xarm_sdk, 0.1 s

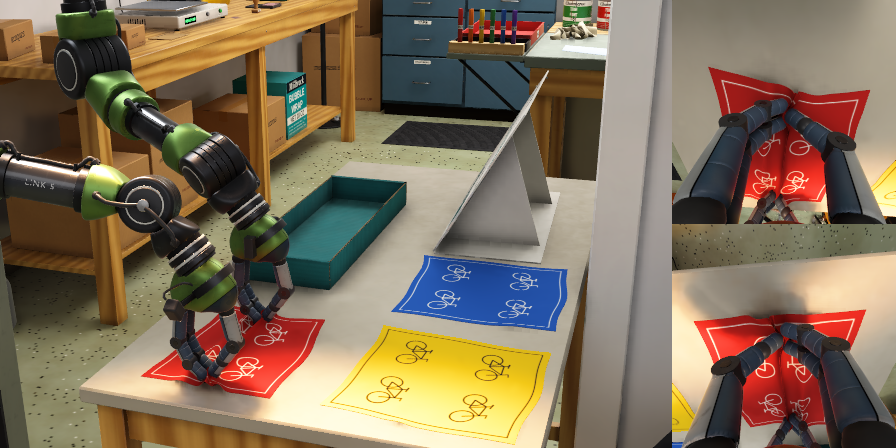R 462 -124 20, -1 0 -100, -100 -3 1, 0, tips 0 -10 145, 12 5 147, -12 5 147. L 459 62 19, -1 0 -100, 100 2 -1, 0, tips 0 9 146, 12 -4 147, -12 -3 148. Base. Camera 1006 -1127 621, -32 89 -34, 94 33 -1
right.set_servo_cartesian([461.7, -123.6, 20.2, 179.3, 0.0, -88.5])
right.set_gripper_position(0)
right.move_thumb(0.0, -9.6, 145.2)
right.move_index(11.5, 4.8, 146.7)
right.move_middle(-11.5, 5.1, 147.5)
left.set_servo_cartesian([459.3, 61.6, 19.2, -179.3, 0.0, 91.0])
left.set_gripper_position(0)
left.move_thumb(0.0, 9.4, 145.6)
left.move_index(11.5, -4.4, 147.0)
left.move_middle(-11.5, -3.4, 147.6)
base.move(0.0, 0.0, 0.0)

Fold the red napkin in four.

right.set_servo_cartesian([462.1, -125.0, 35.2, 179.2, -0.2, -88.5])
right.move_thumb(0.0, -1.8, 142.5)
right.move_index(11.5, -0.8, 144.3)
right.move_middle(-11.5, -3.5, 144.3)
left.set_servo_cartesian([459.4, 62.2, 34.9, -179.3, -0.1, 91.1])
left.move_thumb(0.0, 0.9, 142.6)
left.move_index(11.5, 2.5, 144.1)
left.move_middle(-11.5, 4.6, 144.5)
base.move(0.0, -0.1, 0.0)
